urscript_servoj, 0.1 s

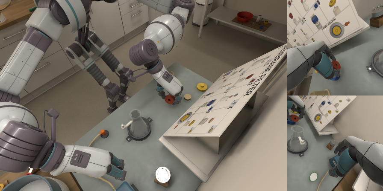R joints 39 71 14 96 83 -79 -18, 646 -634 1003, 0 0 -100, 94 34 0, 69, tips 21 13 153, 30 103 155, 6 103 155. L joints 107 1 -82 93 40 -102 81, 692 -253 927, 0 11 -99, -100 1 1, 23, tips 22 -28 153, 22 -87 155, 9 -56 79. Torso joints 399. Camera 848 -641 1525, -37 47 -80, 86 51 -9
servoj([0.6741, 1.2307, 0.2520, 1.6734, 1.4514, -1.3787, -0.3074]) # right
rq_move(107) # right
set_thumb([0.021, 0.013, 0.153]) # right
set_index([0.030, 0.103, 0.155]) # right
set_middle([0.006, 0.103, 0.155]) # right
servoj([1.8694, 0.0154, -1.4378, 1.6267, 0.6940, -1.7733, 1.4196]) # left
rq_move(205) # left
set_thumb([0.022, -0.028, 0.153]) # left
set_index([0.022, -0.087, 0.155]) # left
set_middle([0.009, -0.056, 0.079]) # left
set_torso([0.399])

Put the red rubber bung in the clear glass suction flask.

set_thumb([0.022, 0.013, 0.153]) # right
set_middle([0.006, 0.102, 0.154]) # right
servoj([1.8489, 0.0588, -1.3757, 1.6834, 0.6998, -1.7249, 1.4431]) # left
rq_move(238) # left
set_thumb([0.023, -0.042, 0.150]) # left
set_index([0.024, -0.073, 0.152]) # left
